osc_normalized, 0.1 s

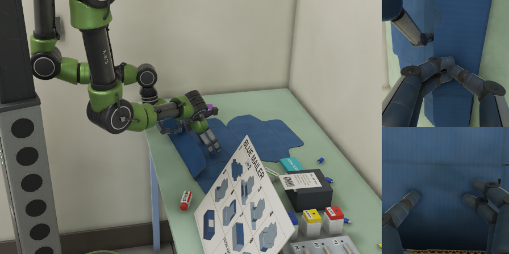R 514 -46 23, 40 -5 -92, -1 -100 5, 71, tips 0 -48 146, 12 46 147, -12 33 146. L 448 61 53, 64 -33 -69, -70 11 -70, 0, tips 0 11 141, 12 4 143, -12 5 142. Base. Camera -297 -1551 1043, 39 79 -48, 90 -44 0

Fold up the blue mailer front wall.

[0.000, 0.000, 0.000, 0.000, 0.000, 0.000, -0.14, 0.000, 0.000, 0.000, 0.000, 0.000, 0.000, 0.000, 0.011, 0.000, 0.000, 0.000, 0.000, 0.000, 0.000, 0.000, 0.97, 0.000, 0.000, 0.000, 0.000, 0.000, 0.000, 0.000, 0.000, 0.000, 0.000, 0.000, 0.000]
